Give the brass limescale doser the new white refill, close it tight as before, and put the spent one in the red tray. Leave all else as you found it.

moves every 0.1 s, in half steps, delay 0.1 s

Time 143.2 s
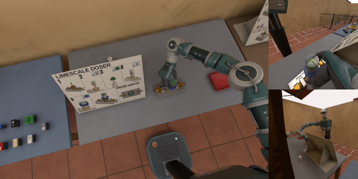C574 R550689310536584459426499433050t515514624i524578625m505578626r490543556l478542551e601621294

Rt501509499i499496499m500496499
Rt500499500i500501500m500501500
R499496496t500499500i501501500m500501500
Rt500499500i501502500m500502500
Rt500499500i500502500m500502500
Rt501495500i500505500m500505500r500499501l500499501
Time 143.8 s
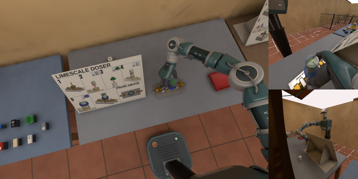C574 R550688310536584459426499433055t514511624i524580625m505580626r490543556l478542551e601621294

Rt501490500i500510500m500510500r500499502l500500503
Rt501492500m501508500r500498506l500499504
Rt500496500r500499504l501497504
Rt500500499i500501500r500497504l501498504
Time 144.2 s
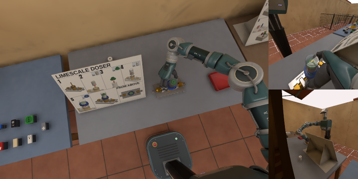C574 R550688310536584459426499433072t515502625i524590625m506589626r490541559l478541554e601621294

R500500498500508498500t500501500r500498503l501499503
R500500498500516498500r500499503
R502500498500526500500l500500502
R504500499500534500500
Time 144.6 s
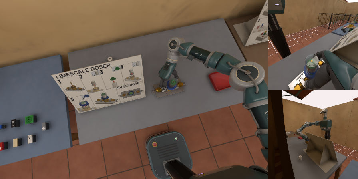C574 R550688310533584457421500439073t515503624i524591625m506590626r490539564l479539558e605620294

R504500501500538500500r500501501
R502500500500538500500r500501501
R502500498500538500500r500501501
R502498498502540500500
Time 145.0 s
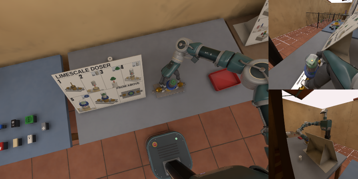C574 R551689310523583450409500459073t515503625i524591625m506590626r490540565l478539559e614619295

R504498499502540500500
R504498499500538500500
R503500496500538500500
R501498496500538500500
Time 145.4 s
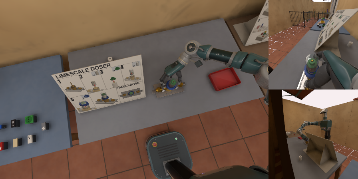C574 R551689310508584446401500486073t515503625i524591625m506590626r490540566l478539559e627616294

R503498496500538502500
R503500496500538502500
R503500496502538500500
R503498496500538500500
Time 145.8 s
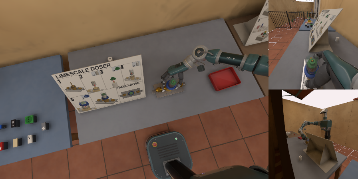C574 R551689310490583446401500517073t515503625i524591625m506590626r490540566l478539559e640612291

R503498496500538500500
R503498496500538500500
R503498496500538500500
R503500496500538500500
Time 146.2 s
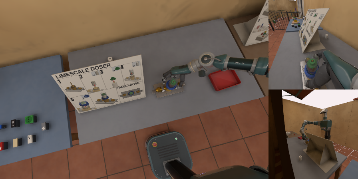C574 R551688310476583451410500544073t515503625i524591625m506590626r490540566l478539559e647608289

R503500494500538498500
R501500494500538498500
R501498496502538500500
R501500494502538500500
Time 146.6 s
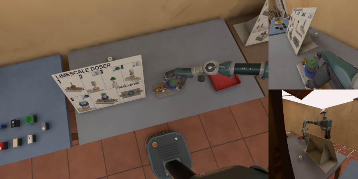C574 R551688310465584458423500564073t515503625i524591625m506590626r490540566l478539559e649602287

R501500494500538500500
R501498494500538500500e482468499
R501498494500538498500e486480500
R501500494500538498500
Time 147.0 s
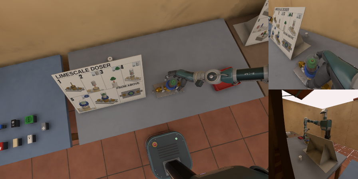C574 R551688310454583469444500583073t515503625i524591625m506590626r490540566l478539559e646595287

R499500494500538500500
R499498494500536500500e495508503
R499498494500538500500e501518504
R499500494500538498500e501528506
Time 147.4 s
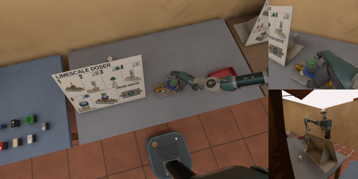C574 R552688310447584485472500596073t515503625i524591625m506590626r490540566l478539559e645594287

R497500493500538498500
R497500493500538500500e495538509
R497500493500538500500e497544510
R499500494500538500500e495550509
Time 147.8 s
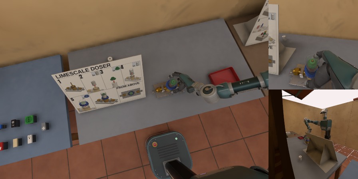C574 R551688309445584500500501600073t515503625i524591625m506590626r490540566l478539559e644602289

R497498493502538500500e488550510
R497500493502538500500e480548511
R497500493500538500500e478552513
R497500495500538500500e473554508
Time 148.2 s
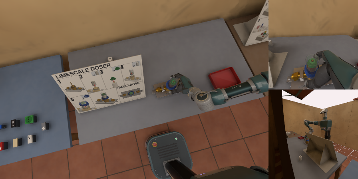C574 R551688309447584515528500596073t515503625i524591625m506590626r490540566l478539559e640612291

R497500495500538500500e471552508
R497500495500536498500e471554506
R497498495500530498500
R497500495500522500500e480532501
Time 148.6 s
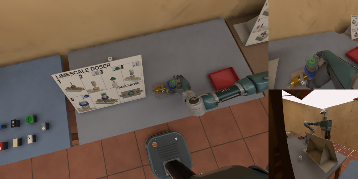C574 R551688309453584527550500587073t515503625i524591625m506590626r490540566l478539559e635620293

R499500496502512500500
hold
hold
Rt500502500i500497500m500497500
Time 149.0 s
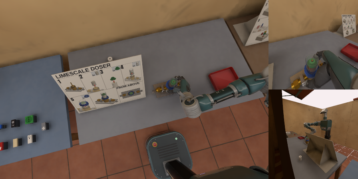C574 R551688309456584532559500581073t515503625i524591625m506590626r490540566l478539559e633624293

Rt500508500i500491500m500492500
Rt500511500i500488500m500488500
Rt500511500i500488500m500488500
R498500498t500510500i499500500m500491500
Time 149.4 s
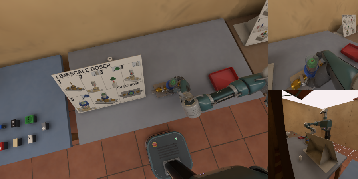C574 R551688309456584532559500581055t515511625i524582625m506581626r490540566l478539559e633624293

Rt500499500i499500500m500499499
Rt500510499i499494499m500494498r500500499l500500499
Rt501522496i499486498m500488496r500500497l501500497
Rt502530493i499483497m499483495
Rr500500497l501501497
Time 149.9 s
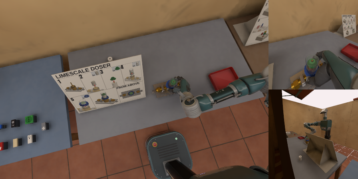C574 R551688309456584532558500581051t515514624i524580625m507580625r490540564l479539558e632624293

Rt502531492i498482497m499481495r500500497
Rl500500498
Rr500500497l500500498
hold
R499498496500492500500r500501497l500501498e521510495
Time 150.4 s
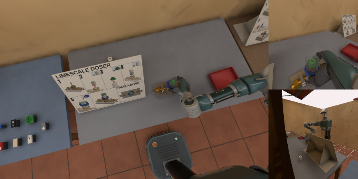C574 R551688309456584532558500581050t515515624i524580625m506580625r491540560l479540554e632624293

R498500498500484500500e538522489
R500500498500474500500e555530482
R500498500500466500500r499501499l500501498
R500498500500460500500
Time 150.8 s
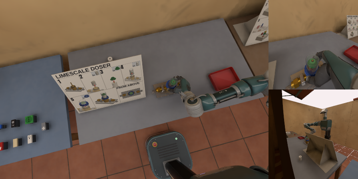C574 R551688309453584527550500587049t516515624i524580625m505580625r491541557l479541552e638628291

R500498500500460500500
R500498500500460502500t501531492r500502499
R500498500500460502500
R500498500500462500500
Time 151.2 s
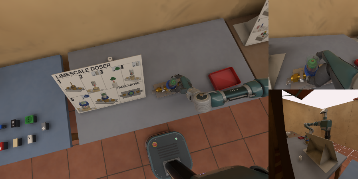C574 R551688310446584511520500598049t516515624i523579625m505580625r490543556l478542551e652625286

R500498500500462500500
R498498500500462500500e530476486
R498498500500462500500
R498498500500462500500
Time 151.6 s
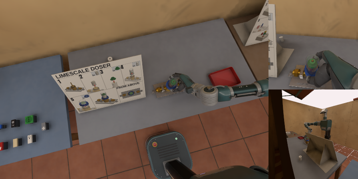C574 R551688310446584498496500600049t515515624i523579625m505580625r490543556l478542551e657622284

R500498500500460500500
R498498500498460500500t501530492
R498500500498462500500
R498498500500462500500e472436512
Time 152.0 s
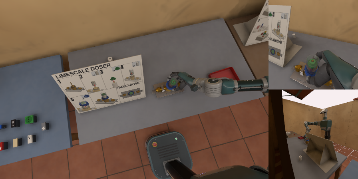C574 R551688310449584480464500593049t515515624i523579625m505580625r490543556l478542551e659613283

R498498498500462500500
R498498500500462500500
R498498502500462500500
R496496501500462500500e427436516
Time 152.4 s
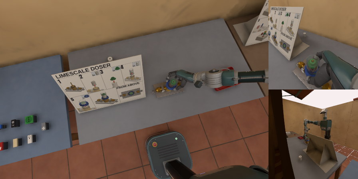C574 R551688310455584469443500582049t514515624i523579625m505580625r490543556l478542551e652601286

R496496501500462500500e452472511
R498498500500460500500t502532492m501484496
R498498500500460498500e466502511
R496496497500462500500
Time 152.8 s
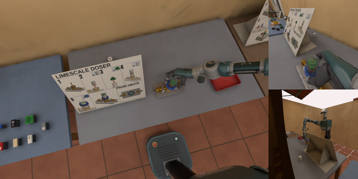C574 R551688310467584456420500560049t514514624i523578625m506579625r490543556l478542551e638593289

R496496497500462500500e480524511
R496496499500462500500e486536512
R496496499500460500500e486540512
R496496499500462502500e484542512
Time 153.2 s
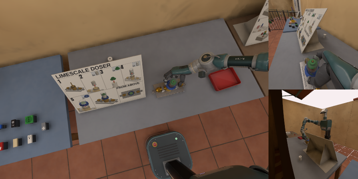C574 R551688310479584449408500539050t514514624i524578625m506579625r490543556l478542551e635596291

R496498499502462502500e480542511
R496498499502462500500e478546511
R494498499500462500500e474550510
R494498499500462500500e468548510
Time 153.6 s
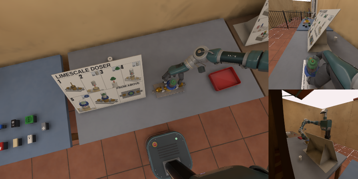C574 R551688310494584446401500512050t514514624i524579625m506579625r490543556l478542551e632604293

R496496499500462500500
R494496499500462500500
R494498499500462502500
R496496497500468502500t503532493m500483496
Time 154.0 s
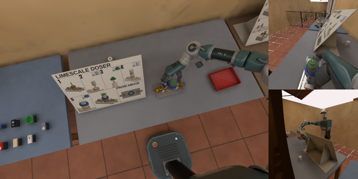C574 R551688310511584446402500481050t514514624i524579625m506579625r490543556l478542551e621613295

R496496497500478500500
R496496497500488500500
hold
hold
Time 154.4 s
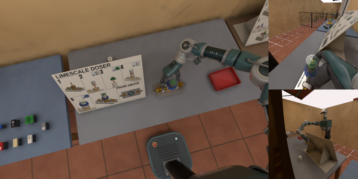C574 R551688310518584448406500467050t515514624i524578625m506579626r490543556l478542551e617614295

Rt502525495i499488498m500487497
Rt500508499i500496499m500496499
Rt500499500i500501500m500501500
Rt500499500i500501500m500501500
Rt500499500i500501500m500502500
Rt500498500i500502500m500502500
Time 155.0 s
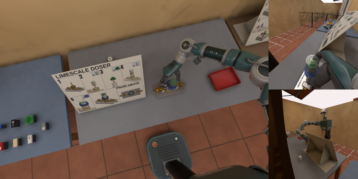C574 R551688310518584448406500467054t515511624i524580625m506581626r490543556l478542551e617614295

Rt500494500i500506500m500505500r500499501l500499501
Rt500490500i500510500m500510500r500499502
Rt500492500m500508500r500498506l500499504
Rt500497500i500504500r500499504l500499504
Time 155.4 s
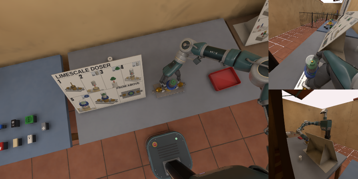C574 R550688310518584448406499467070t515504624i524589625m506589626r490542557l478541552e616614295

Rr500499507l501499506
R500502498500508500500r500499505l500500503
R500504498500516500500r500499503l500500503
R502502498500528500500r500500501
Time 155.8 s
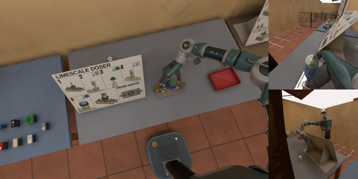C574 R550688310516584448404500471073t515503624i524591625m506591626r490540565l478540557e617614295

R503500496500534500500r500500501
R505498497500538500500l501500501
R505498497500538500500
R502498498502540500500l501499501
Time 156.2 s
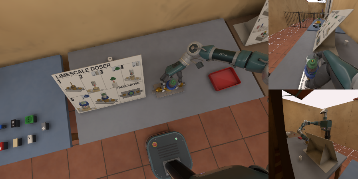C574 R551688310503584445400500495073t515503624i524591625m506591626r490540566l479540559e627611294

R503500496500540500500
R503498496500538500500
R503498496500538500500
R503500496500538500500
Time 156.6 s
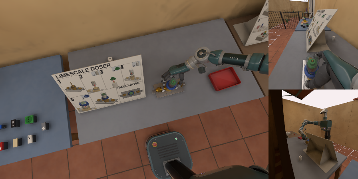C574 R551688310487584447403500523073t515503624i524591625m506591626r490540566l479539560e637608292

R503500496500538500500
R503500496500538498500
R501498496502538498500
R501498494502538500500
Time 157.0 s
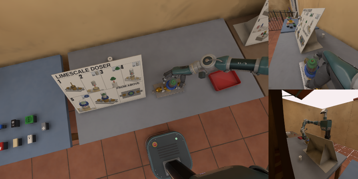C574 R551688310473584452413500549073t515503624i524591625m506591626r490540566l479539560e644604289

R501500492500538500500
R503500494500538500500
R501498496500538500500
R501498496500538500500
